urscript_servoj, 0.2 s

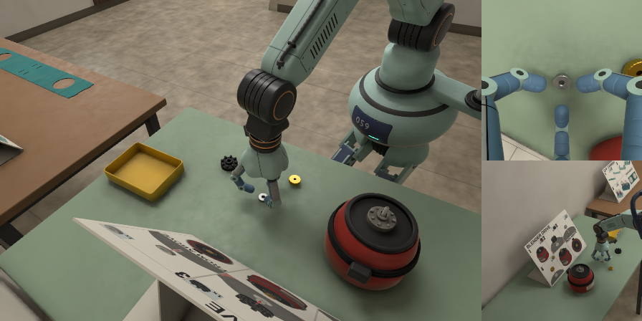R joints -8 37 82 -2 51 -126, 551 84 23, 0 0 -100, -71 71 0, 37, tips 0 -27 133, 23 13 132, -23 13 133. Torso joints 235. Camera 804 402 537, -37 -60 -71, -83 56 -4
servoj([-0.1473, 0.6387, 1.4395, -0.0311, 0.8952, -2.1934])
rq_move(188)
set_thumb([0.000, -0.027, 0.133])
set_index([0.023, 0.013, 0.132])
set_middle([-0.023, 0.013, 0.133])
set_torso([0.235])

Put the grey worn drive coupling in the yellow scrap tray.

servoj([-0.1494, 0.6035, 1.4220, -0.0299, 0.9491, -2.1936])
rq_move(171)
set_thumb([0.000, -0.032, 0.133])
set_index([0.028, 0.015, 0.133])
set_middle([-0.027, 0.015, 0.133])
